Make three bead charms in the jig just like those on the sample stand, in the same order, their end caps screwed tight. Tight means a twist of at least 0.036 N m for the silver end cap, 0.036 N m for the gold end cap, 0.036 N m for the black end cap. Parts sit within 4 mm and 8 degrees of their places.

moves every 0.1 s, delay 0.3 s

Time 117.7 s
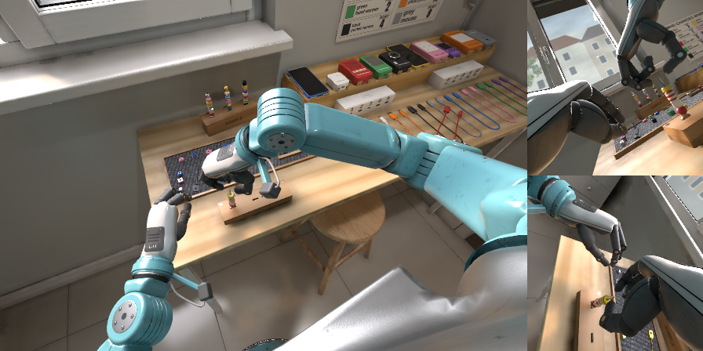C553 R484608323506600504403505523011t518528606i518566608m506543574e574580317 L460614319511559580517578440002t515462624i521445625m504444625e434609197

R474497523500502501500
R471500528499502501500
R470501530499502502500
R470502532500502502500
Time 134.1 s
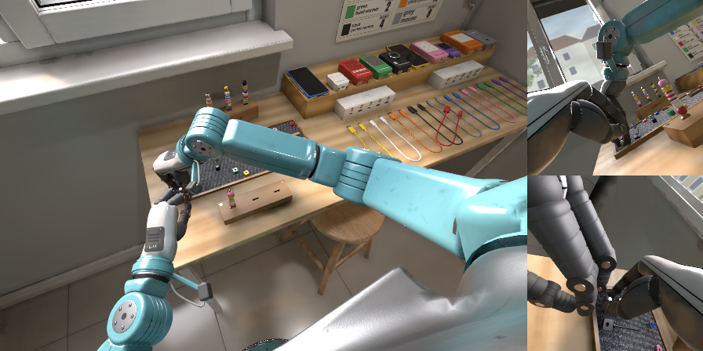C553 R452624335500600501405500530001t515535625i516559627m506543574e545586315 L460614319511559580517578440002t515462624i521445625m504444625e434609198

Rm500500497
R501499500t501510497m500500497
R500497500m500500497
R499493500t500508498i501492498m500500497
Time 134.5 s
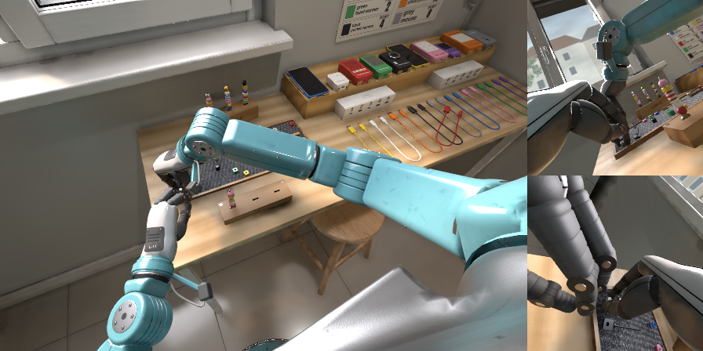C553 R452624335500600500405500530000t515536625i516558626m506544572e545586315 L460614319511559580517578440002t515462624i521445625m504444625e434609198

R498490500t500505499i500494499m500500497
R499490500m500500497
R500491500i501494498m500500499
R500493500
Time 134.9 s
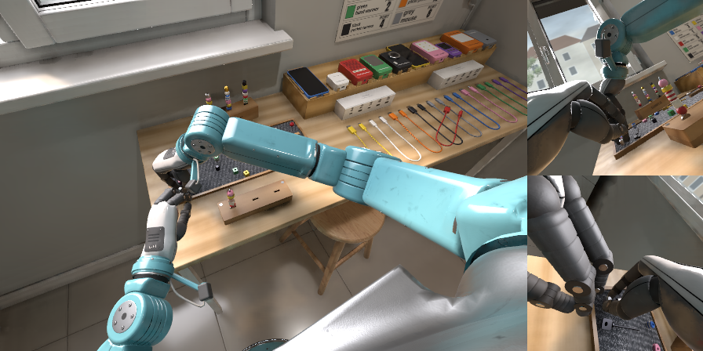C553 R452622335500600500405500530000t515536625i516558626m506544568e545585315 L460614319511559580517578440002t515462624i521445625m504444625e434609197

hold
hold
hold
R501494499
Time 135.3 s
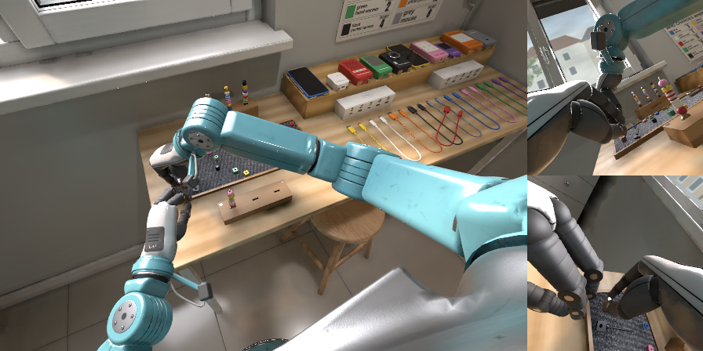C553 R452619335500600500405500530000t515535625i516558626m506544567e544584316 L460614319511559580517578440002t515462624i521445625m504444625e434609197

R501487499
R504480499500499500500e503491508
R507476499500496500500
R515476495500491500500
R521478491499486500500
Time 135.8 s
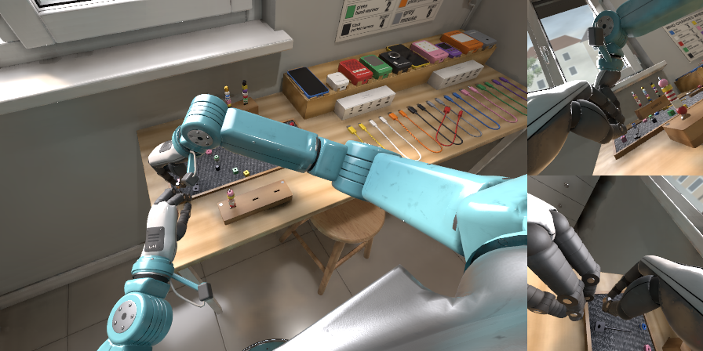C553 R452616335500600500405500530000t515535625i516558626m506544567e544583317 L460614319511559580517578440002t515462624i521445625m504444625e434609197

R525483489499484499500
R524485490500483500500t501508498m500500501
R523488491500483500500i501494498
R522490491499483500500t501509497i501492498m500500499
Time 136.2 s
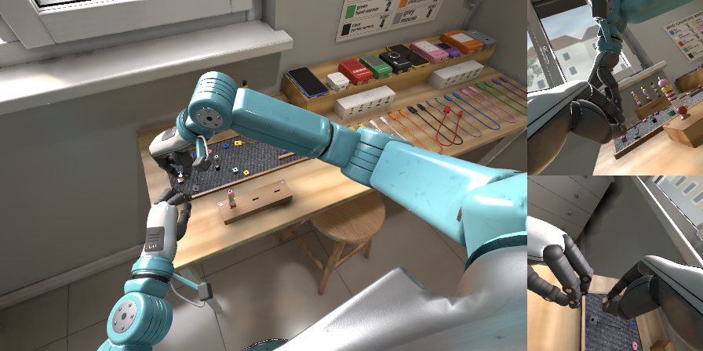C553 R457607333500600501402500519000t515535625i516558626m506544567e550579321 L460614319511559580517578440002t515462624i521445625m504444625e434609197

R520491492499483500500t501509497m500501498
R519492492499483499500t501509497i501490497m500500497
R520494491500483499500t501507498i501491497m500500497
R522495490500484500500t501508498i502490497m500500498
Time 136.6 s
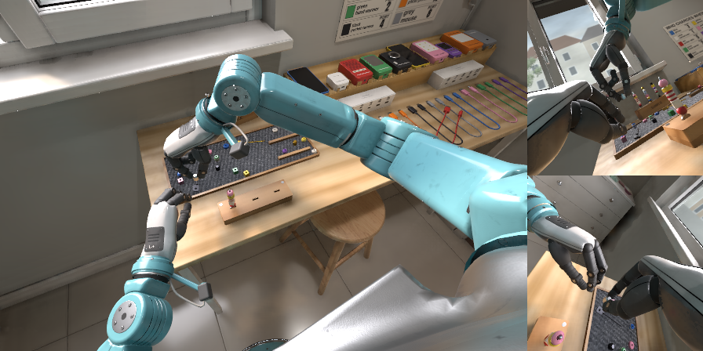C553 R467602329500600501400500495000t515536625i516558626m506544567e558577323 L460614319511559580517578440002t515462624i521445625m504444625e434609197

R523499490499486500500t501509497
R522503491499489499500t500507498i501493498
R518505493499492499500t501506498i501494498m500500501
R513504495500496500500m500500502
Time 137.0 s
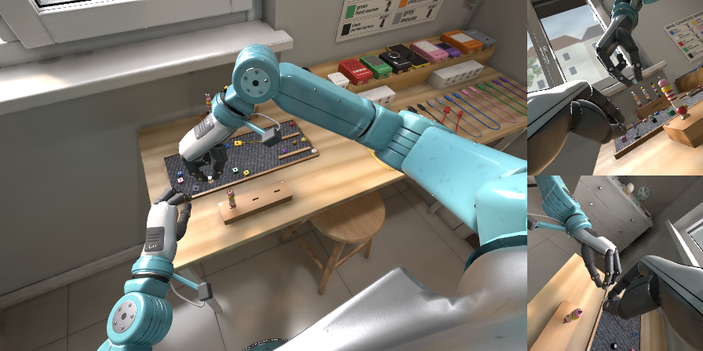C553 R476599325500600501404500471000t515536625i516558626m506544564e564574323 L460614319511559580517578440002t515462624i521445625m504444625e434609197

R507503497500498500500i501494498m500500503
hold
hold
hold
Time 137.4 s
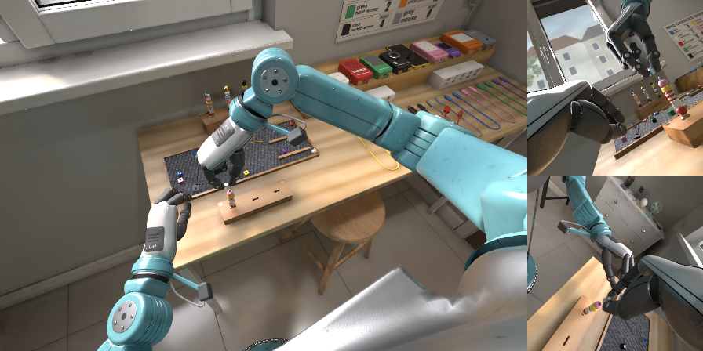C553 R483600322500600500408500460000t516536625i516558626m506544565e570574322 L460614319511559580517578440002t515462624i521445625m504444625e434609197

R500500501
R499500502
R499501502
R500502501
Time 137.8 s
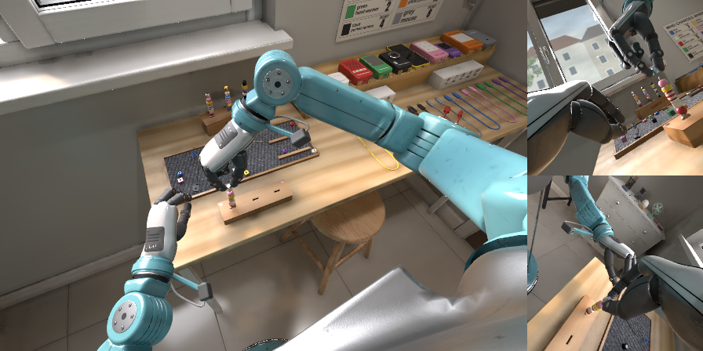C553 R484600322500600500409500459000t516536624i516558626m506544567e571574322 L460614319511559580517578440002t515462624i521445625m504444625e434609197

R500504500
R500504501
R500503500
hold
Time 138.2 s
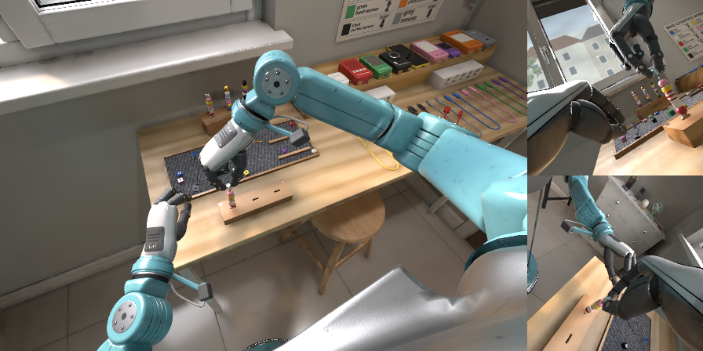C553 R484601322500600500409500459000t516536624i516558626m506544567e571574322 L460614319511559580517578440002t515462624i521445625m504444625e434609197

R500501500
hold
Rm500499501
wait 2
Rt500505499
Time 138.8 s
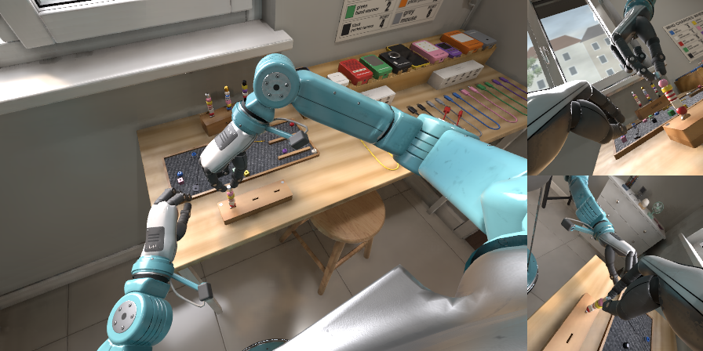C553 R484602323500600500409500459000t516536624i516558626m506544567e571575322 L460614319511559580517578440002t515462624i521445625m504444625e434609197

R500501500
hold
R500501500
R500501500
hold
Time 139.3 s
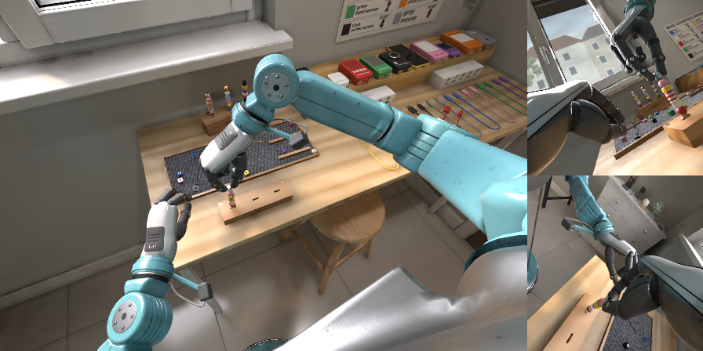C553 R484602323500600500409500459000t516536625i516558626m506544568e571575322 L460614319511559580517578440002t515462624i521445625m504444625e434609197

hold
hold
R500500500500504500500
R499500499500508500500
R500500499500513500500
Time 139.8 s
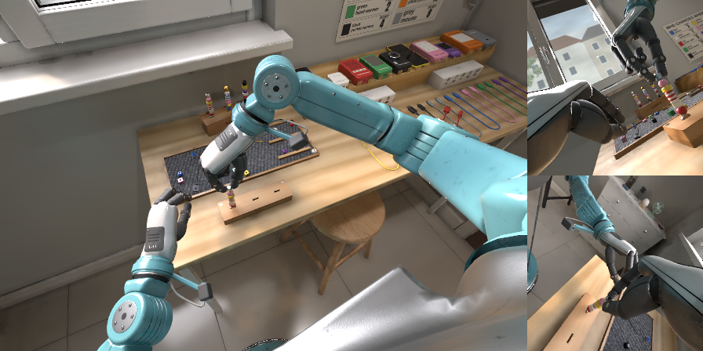C553 R484603323500600500409500459000t515536625i516558626m506544568e571575322 L460614319511559580517578440002t515462624i521445625m504444625e434609197

R501500500500517500500
R501500501500519500500
R500500501500519501500
R500500500500519501500
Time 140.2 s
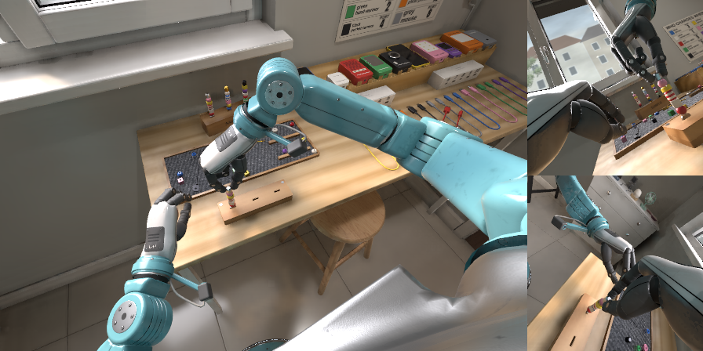C553 R484603322500600500404500472000t515536625i516558626m506544568e572576321 L460614319511559580517578440002t515462624i521445625m504444625e434609197

R501500500500519500500
R501500500500519500500
R501500501500519500500
R501500500500519500500
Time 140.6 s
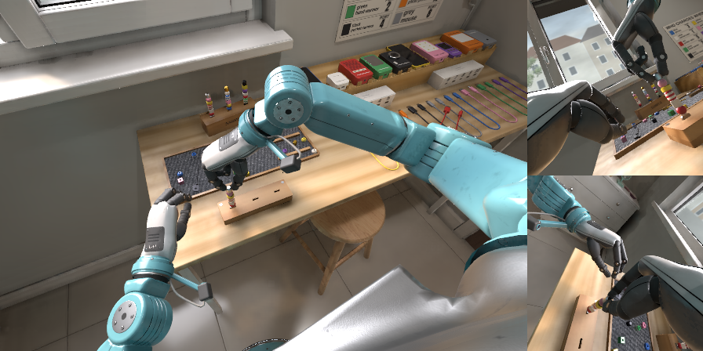C553 R484603322500600500400500499000t515536625i516558626m506544568e575577319 L460614319511559580517578440002t515462624i521445625m504444625e434609197

R501500500500519500500
R500500500500519500500
R500500499500520500500
R501500499500520500500
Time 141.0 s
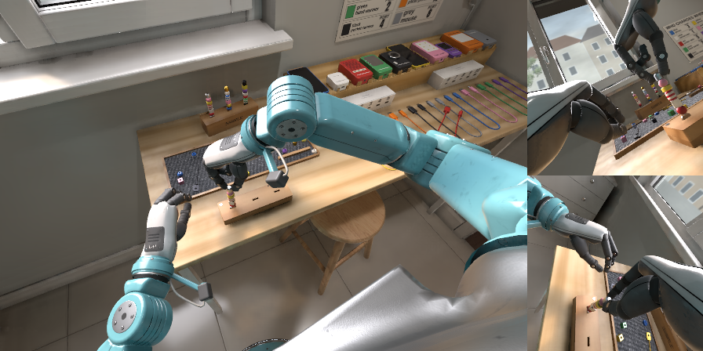C553 R484603323500600500404500527000t515536625i516558626m506544568e576579317 L460614319511559580517578440002t515462624i521445625m504444625e434609197

R501500500500519500500
R501500500500519499500
R501500499500519499500
R500500499501519500500
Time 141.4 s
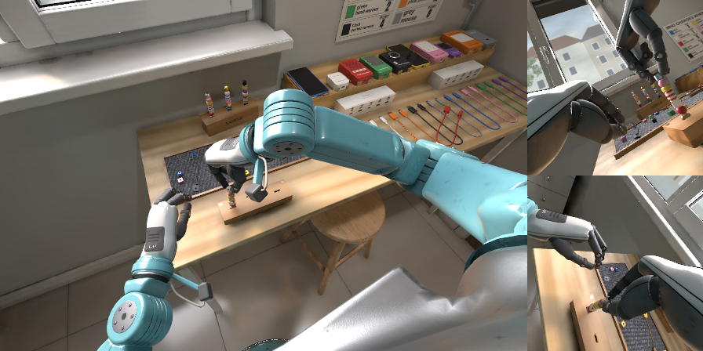C553 R484603323499600500413499550000t515536625i516558626m506544568e573583315 L460614319511559580517578440002t515462624i521445625m504444625e434609197

R500500500501518500500
R501501499500515499500
R501501499500512499500
R500500500500507500500
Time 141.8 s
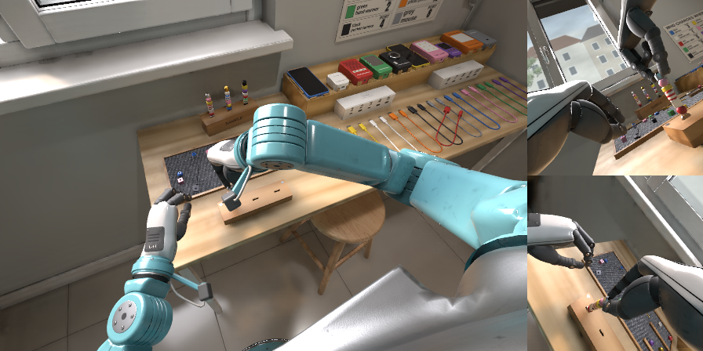C553 R485603322499600500430500572000t515536625i516558626m506544568e568586314 L460614319511559580517578440002t515462624i521445625m504444625e434609197

R500500500
hold
hold
Rt500503499i500497499
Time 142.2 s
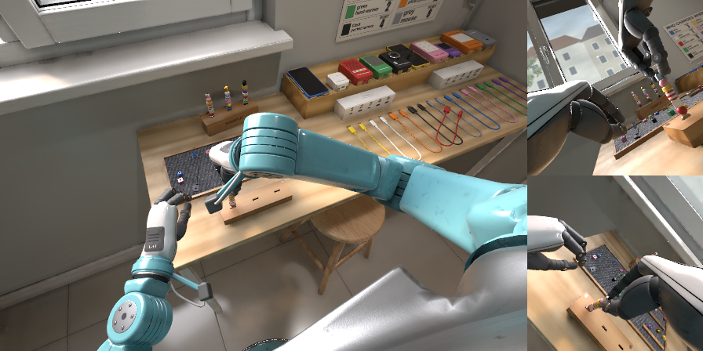C553 R485603322500600500444500583000t515536625i516558626m506544568e563588313 L460614319511559580517578440002t515462624i521445625m504444625e434609198

Rt501500500i500499500
Rt500499500i500501500
Rt500498500i500502500
Rt500498500i500502500
Rt500497500i500503500
Rt500493500i499507500m500500502
Ri499507499
Rm500500502
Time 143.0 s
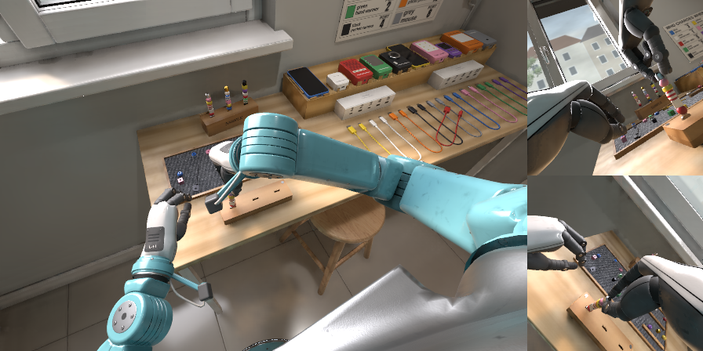C553 R485603322500600500444500583004t515533625i516560626m506544568e563588313 L460614319511559580517578440002t515462624i521445625m504444625e434609197

Rm500500502
Rt500499499m500500502
Rm500500502
R499501499500498500500m500500502
